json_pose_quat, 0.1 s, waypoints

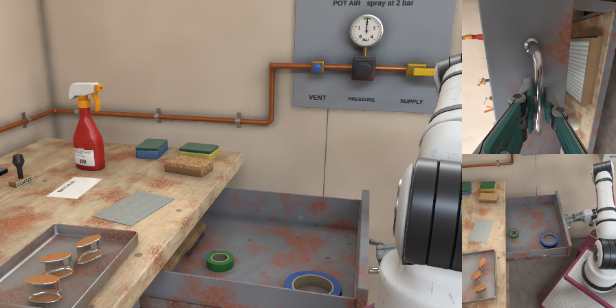R 0 -333 51, 67 -69 -25, -18 18 -97, 10. Camera 729 300 571, -47 -83 -30, -87 49 -1
{"arm": {"position": [0.000, -0.333, 0.051], "rotation": [0.229, -0.299, 0.734, -0.566], "gripper": 0.010}}

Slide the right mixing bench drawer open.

{"arm": {"rotation": [0.230, -0.301, 0.735, -0.563], "gripper": 0.041}}
